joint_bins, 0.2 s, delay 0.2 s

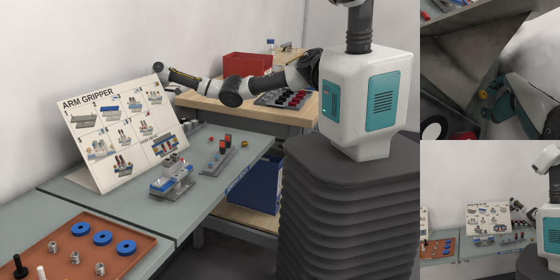R joints 55 47 50 70 -83 -73, 579 -550 43, 23 -2 -97, 69 71 15, 38, tips 15 21 125, 24 73 125, 6 73 125, -10 40 66, -22 39 59. Torso joints 259. Base. Camera 683 836 591, -25 -88 -41, -96 28 -1

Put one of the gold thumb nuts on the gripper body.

127 125 129 126 131 129 100 128 128 128 128 128 128 128 128 128 128 128 128 128 128 128 128 128 128 128
